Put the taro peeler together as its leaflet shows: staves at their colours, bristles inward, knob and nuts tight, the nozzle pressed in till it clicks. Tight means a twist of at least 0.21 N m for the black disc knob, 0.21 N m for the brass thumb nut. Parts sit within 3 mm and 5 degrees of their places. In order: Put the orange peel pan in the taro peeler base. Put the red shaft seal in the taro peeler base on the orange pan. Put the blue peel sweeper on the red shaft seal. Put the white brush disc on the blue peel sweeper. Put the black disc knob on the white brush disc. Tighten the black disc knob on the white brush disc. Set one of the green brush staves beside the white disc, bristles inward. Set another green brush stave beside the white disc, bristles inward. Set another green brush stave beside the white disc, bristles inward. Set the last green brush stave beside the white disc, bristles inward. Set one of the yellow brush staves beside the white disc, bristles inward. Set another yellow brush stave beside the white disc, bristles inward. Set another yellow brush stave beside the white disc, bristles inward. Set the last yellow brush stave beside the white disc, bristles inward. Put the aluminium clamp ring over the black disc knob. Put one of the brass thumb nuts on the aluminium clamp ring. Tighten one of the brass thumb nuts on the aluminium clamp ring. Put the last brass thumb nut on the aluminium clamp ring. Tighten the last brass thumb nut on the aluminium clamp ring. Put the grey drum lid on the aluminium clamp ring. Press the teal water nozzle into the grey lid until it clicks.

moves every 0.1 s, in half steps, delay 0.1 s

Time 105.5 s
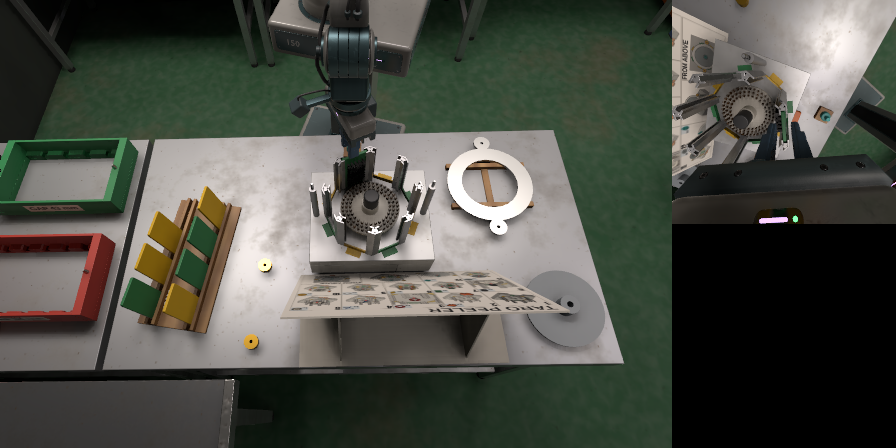C564 R498661366500600499459501591020e501538428

R390494455498464494500
R375506454498460494500
R373512457498458494500
R377518460495458493500
R380524463495460493500
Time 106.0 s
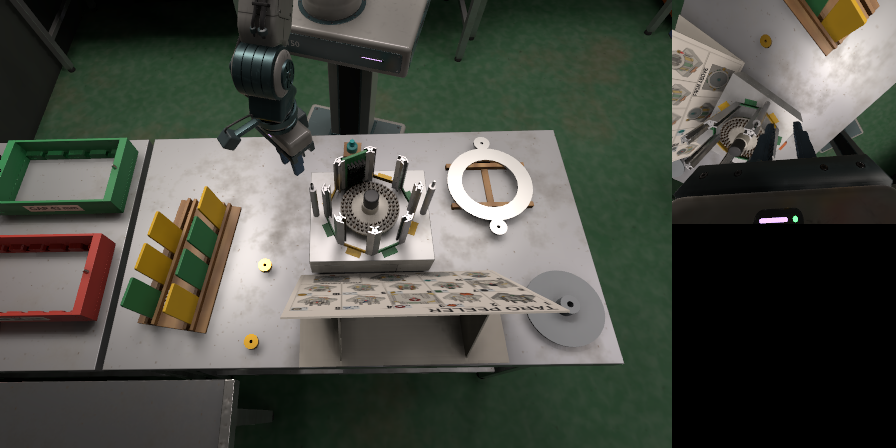C564 R470660354505600499432504573026e485542422

R384530464493460494500
R387536460494460496500
R384540457494460496500
R379540455494462496500
R380540457493462494500
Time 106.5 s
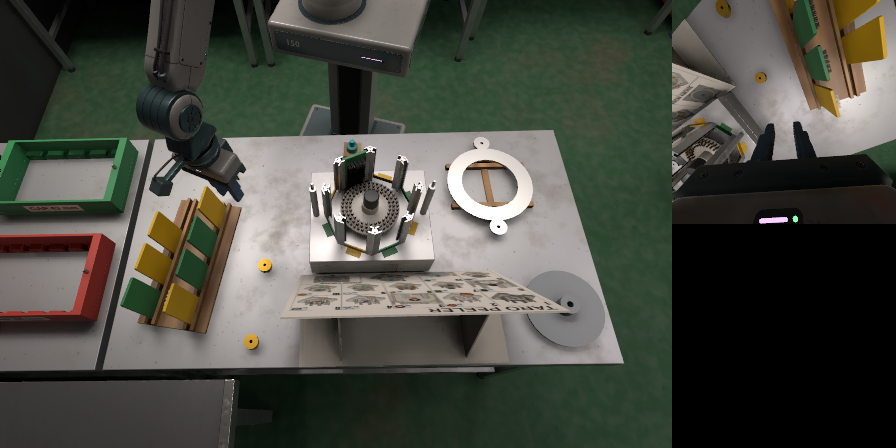C564 R440669344511599497411511544026e463555413

R389540458492464495500
R413536466492472496500
R444528476496480499500
R474516486
hold
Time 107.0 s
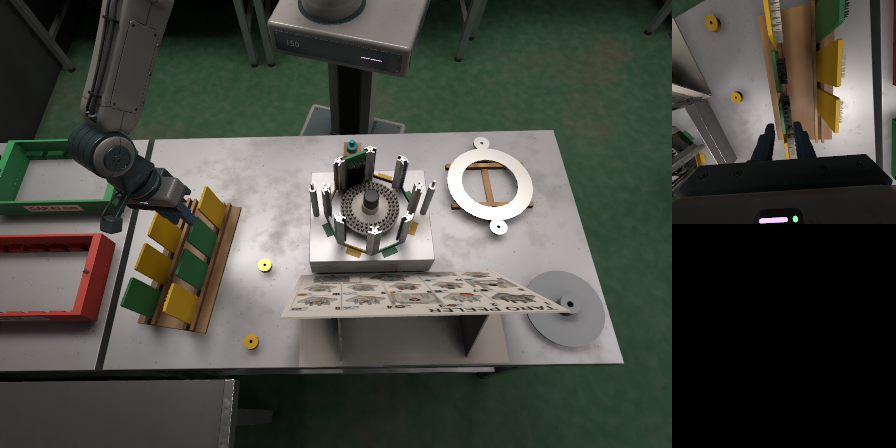C564 R418677336516599496403516519026e445575407

hold
hold
hold
R508522497500496500500
R516544496498494501500
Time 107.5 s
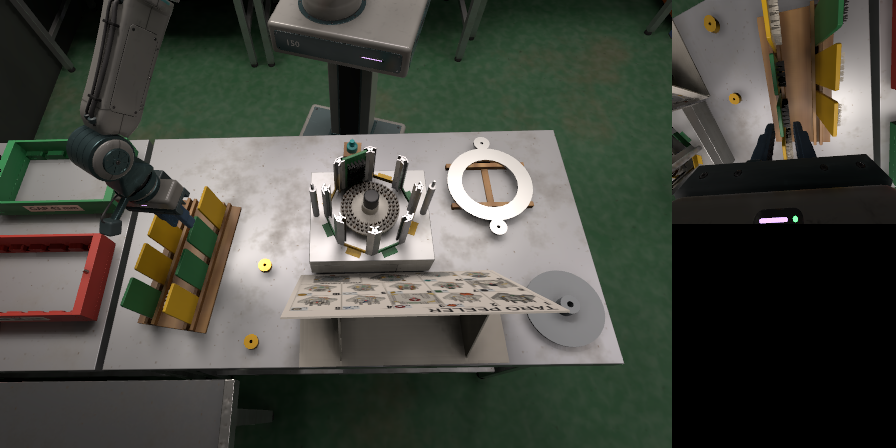C564 R418678335515599496403516519026e444576407

R516548496
R512534498501498502500
R506518500
R504508499500500500500
hold
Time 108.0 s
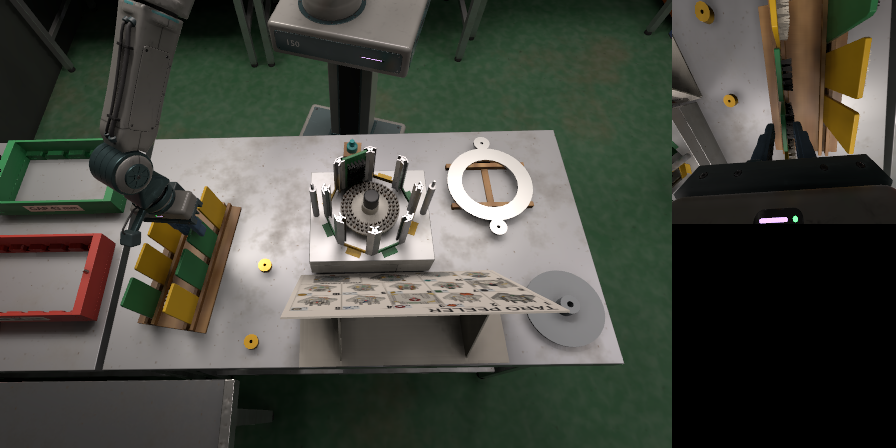C564 R421686335514599496402515516026e445580404

R500504500499500498474
hold
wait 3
R502504499500500500500
hold
hold
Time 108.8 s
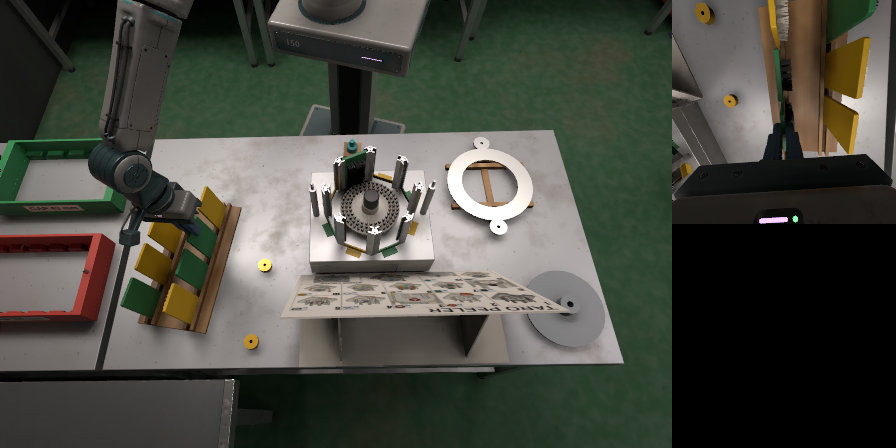C564 R421686335515599496403515516005e445580404

R494472502
R488436502
R494398500500504500500
R511384500503512501500
R538384499507534502500
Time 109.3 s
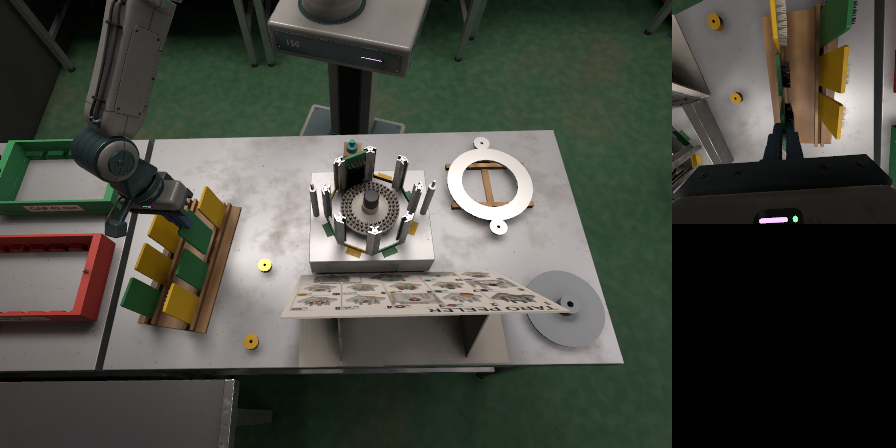C564 R419675335515599496403515517005e446575407

R562392501510558503500
R578404503511578502500
R588418506513590502500
R593432511514596503500
R598442511512596504500
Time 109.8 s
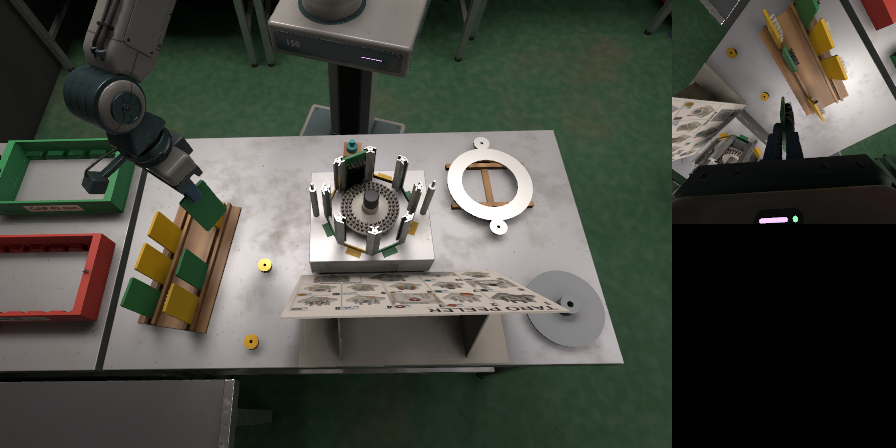C564 R434649335511599497426510566005e462556412

R596452507510596505500
R592460502510596503500
R590466501510596503500
R591470505508598504500
R593476509508598505500
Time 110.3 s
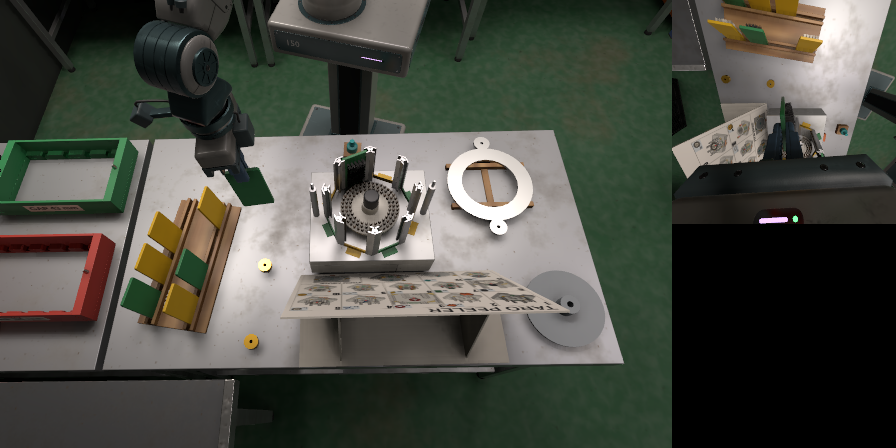C564 R457637338505600499502501600005e483546417

R593484509507596506500
R595496508504596505500
R593506509504594505500
R579520505503582503500
R560534501501564504500
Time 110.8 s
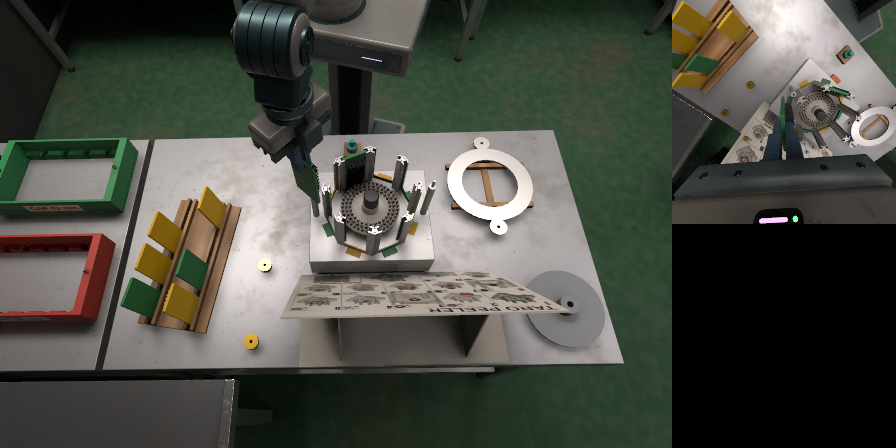C564 R481634342501600501577498564005e501543421

R534540500501536502500
R515536501501514502500
R502522499500504500500
hold
hold
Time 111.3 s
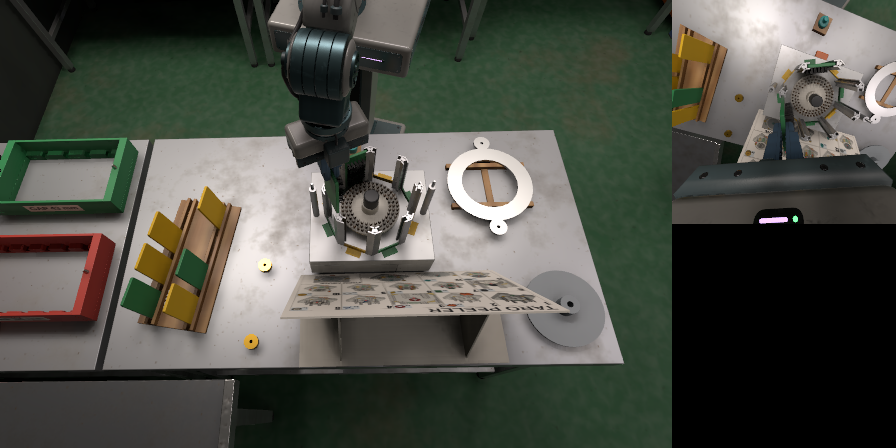C564 R489642342500600502593499537005e508545419

R501498502
hold
hold
R500502500
R498504501
R498508501
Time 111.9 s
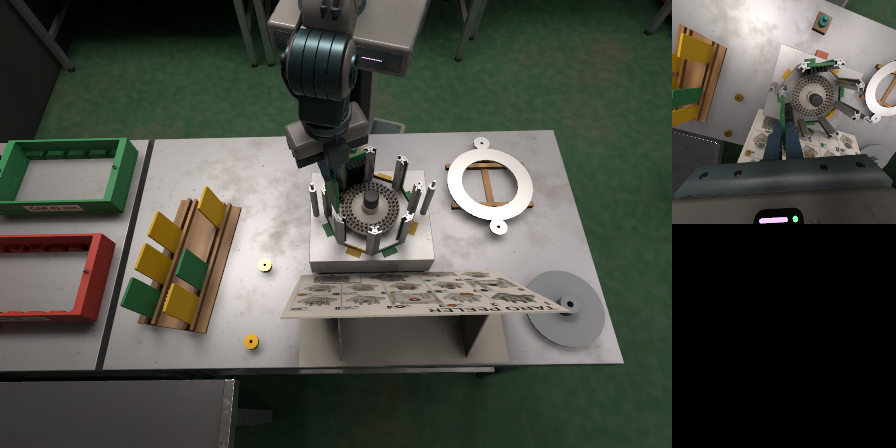C564 R489642342500600502593499537005e508545419

R498510501
R498512501
R498512501
R498508501
hold
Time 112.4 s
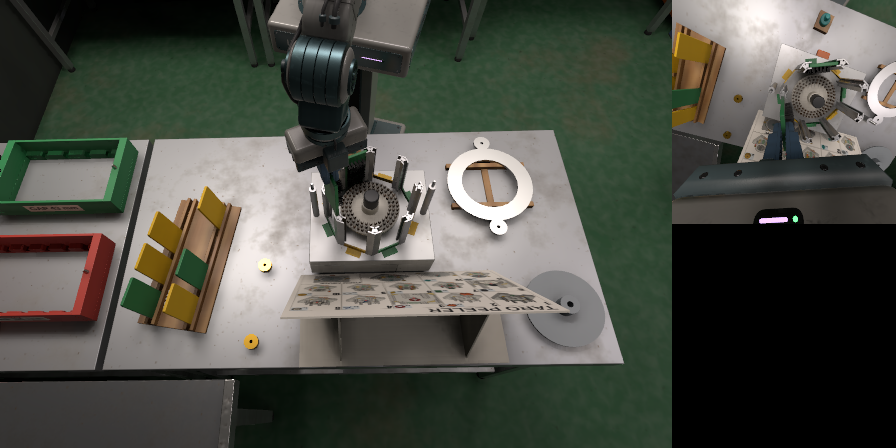C564 R489645343500600502593499537005e508546418

hold
R500532500
R502564499
R503586501
R501584504
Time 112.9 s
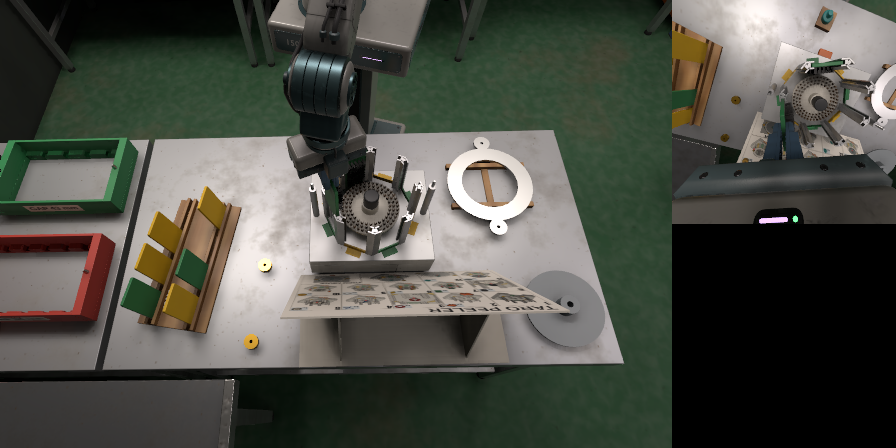C564 R489652343500600502593499537005e508548415

R501578504
R501566502
R500546500
R500528500
R500512500
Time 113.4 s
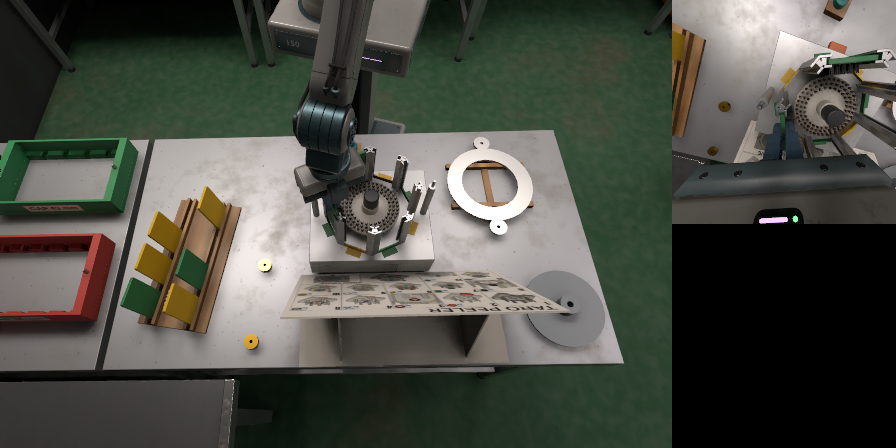C564 R489670343500600502593499537005e509556408

R499506498500500500515
hold
hold
hold
hold
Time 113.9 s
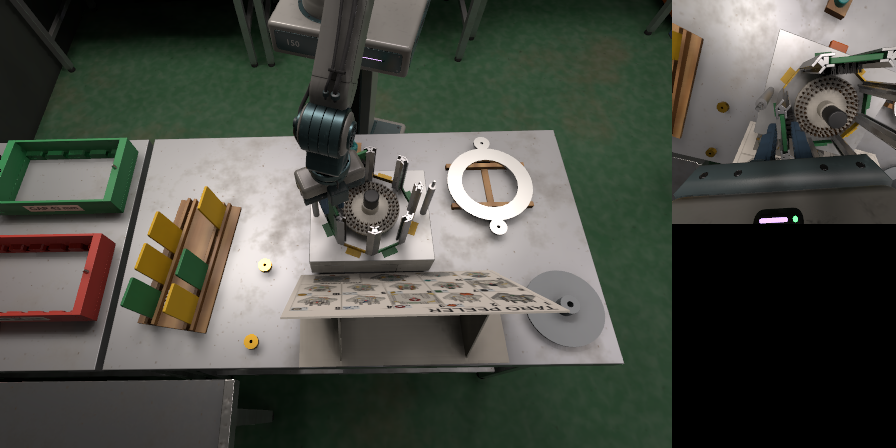C564 R489671343500600502593499537020e509556407

hold
R496472501
R490442502500494500500
R470430494499474498500
R448444485499450498506
R420468474499426496500
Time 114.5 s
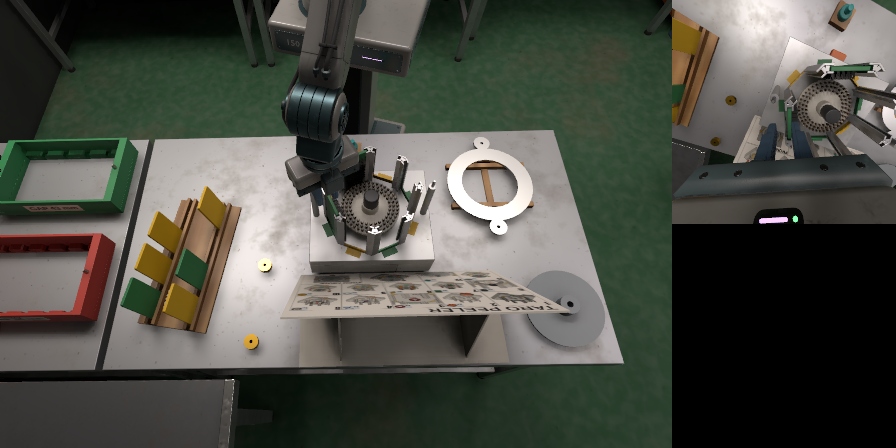C564 R485661342501600502588499548020e506552411

R401486468496408495500
R392504467495400493500
R395516468493398494500
R399524469493398494500
R400526471492400495500
